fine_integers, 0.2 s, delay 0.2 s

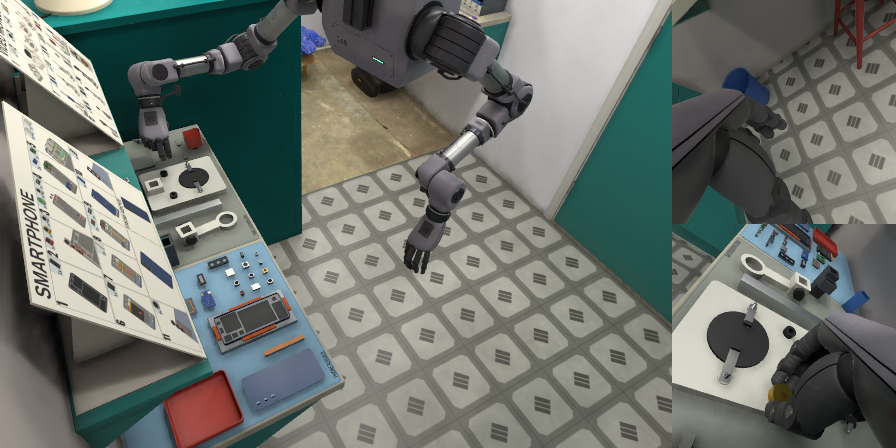R 452 -411 933, -2 -5 -100, 47 88 -6, 16, tips 15 30 124, 22 60 125, 5 62 125, -12 43 55, -28 40 51. L 82 305 826, -33 10 -94, -94 8 34, 96, tips 15 12 123, 26 -105 124, 5 -106 125, -16 -106 122, -40 -102 103. Base. Camera 899 721 1857, -50 -46 -73, -72 69 5
45183,-41132,93309,-7583,-30356,879,1611,1525,3015,12395,2163,6031,12498,500,6222,12547,-1175,4256,5537,-2771,3996,5054,8229,30497,82561,19709,-21634,-4516,9600,1501,1199,12308,2592,-10544,12443,500,-10621,12530,-1612,-10635,12168,-3973,-10203,10318,0,0,0

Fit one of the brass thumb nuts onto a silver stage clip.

42552,-39509,93681,-3017,-31124,397,135,1732,4989,11803,2067,5122,12201,500,5105,12098,-1165,4260,5529,-2750,4003,5047,8219,30497,82562,19710,-21635,-4517,9600,1501,1198,12309,2592,-10544,12443,500,-10621,12530,-1612,-10635,12168,-3973,-10203,10318,-5,0,-1
